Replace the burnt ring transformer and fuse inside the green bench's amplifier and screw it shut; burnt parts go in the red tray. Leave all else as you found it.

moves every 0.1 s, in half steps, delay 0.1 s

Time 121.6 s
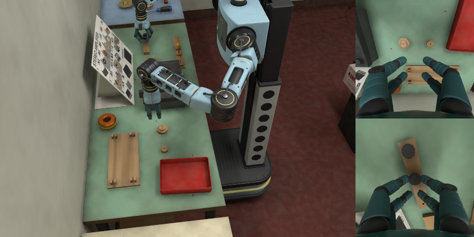C547 R447792682500600500599500487020t519483631i519518632m481514630r481487630e516711703 L472760502501600499510499401031t519524631i519476631m481477631r481523631e538715464

R502500502i500494499
hold
hold
Ri500495498
hold
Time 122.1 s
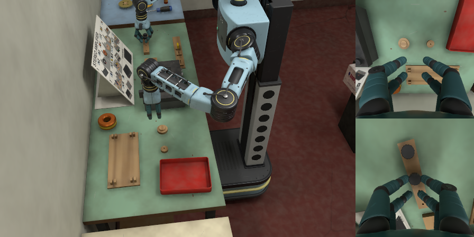C547 R447792682500600500599500487020t519482631i519518632m481513630r481487630e516711703 L472760502501600499510499401031t519524631i519476631m481477631r481523631e538715464

R502502500i500495499m500501500r500499500
hold
Ri500494499m500499500r500501500
Rt500504499i500493498
Rm500498499r500502499
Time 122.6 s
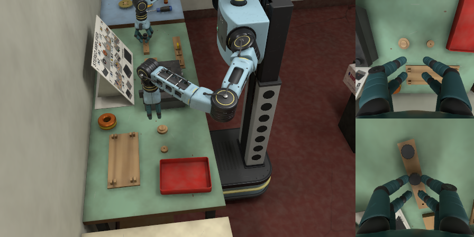C547 R447792682500600500599500487020t519483631i519518632m481514630r481487630e516711703 L472760502501600499510499401031t519524631i519476631m481477631r481523631e538715464

Rm500499500
Ri500494498r500499500
Rt500503499m500501500
Ri500495499
hold
Rt500505499i500493498m500499500r500501500
